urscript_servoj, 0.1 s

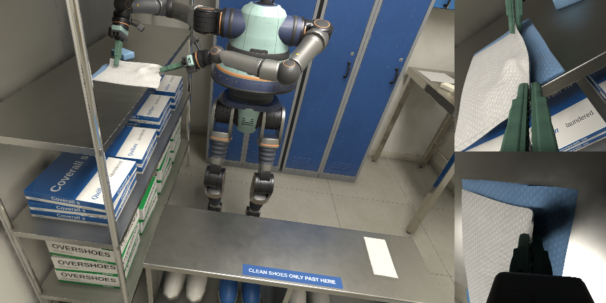R joints 94 141 -85 118 -77 71 -115, 197 -563 1074, 50 0 -87, -87 0 -50, 2. L joints 72 -21 -96 93 -151 34 23, 204 -370 1072, 0 -93 -38, -90 16 -41, 2. Torso joints 417. Camera 1379 -42 1541, -82 -2 -58, -10 99 9
servoj([1.6342, 2.4659, -1.4776, 2.0551, -1.3424, 1.2338, -2.0064]) # right
rq_move(248) # right
servoj([1.2572, -0.3663, -1.6792, 1.6196, -2.6351, 0.5881, 0.4016]) # left
rq_move(248) # left
set_torso([0.417])

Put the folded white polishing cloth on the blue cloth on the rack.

servoj([1.6683, 2.4657, -1.5032, 2.0564, -1.3692, 1.2435, -2.0047]) # right
rq_move(255) # right
servoj([1.2522, -0.3663, -1.6963, 1.6199, -2.6613, 0.5816, 0.4266]) # left
rq_move(127) # left
set_torso([0.423])
